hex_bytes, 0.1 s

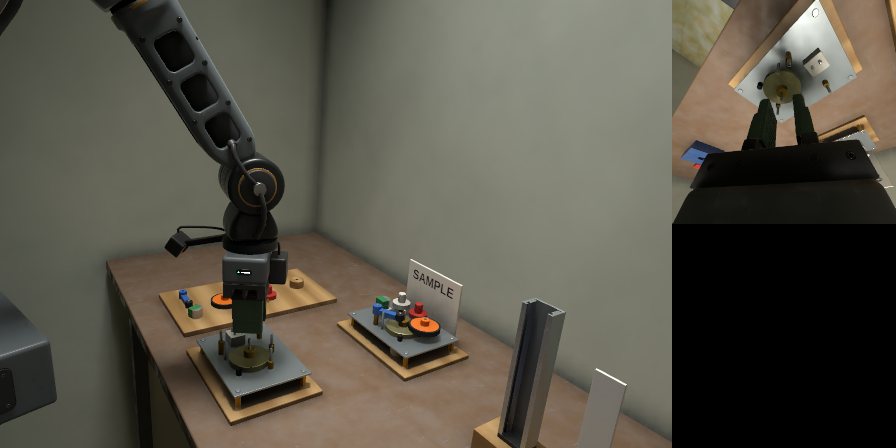R -97 326 600, 0 100 0, -1 0 100, 24. Base. Camera 422, 2 30 95, 100 -6 0

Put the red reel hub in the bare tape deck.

7FD8AC7C07FF7FE7A8BEE800800800
